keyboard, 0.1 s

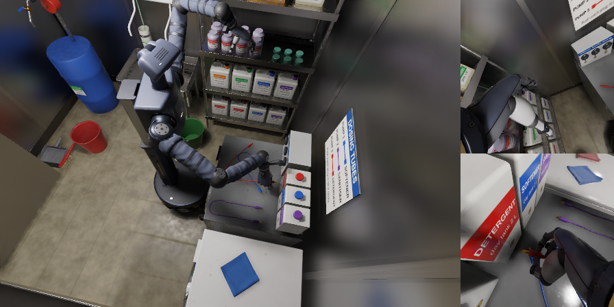R 291 1262 520, 43 89 18, -18 28 -94, 2, tips 18 34 106, 20 57 108, 6 46 63, -10 43 56, -22 42 50. L 90 779 1077, 0 100 0, -100 0 1, 96, tips 15 12 123, 21 -106 124, 4 -106 125, -13 -107 122, -28 -104 102. Base. Camera 1303, 3 87 49, 100 -4 0

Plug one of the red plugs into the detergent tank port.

R> x2
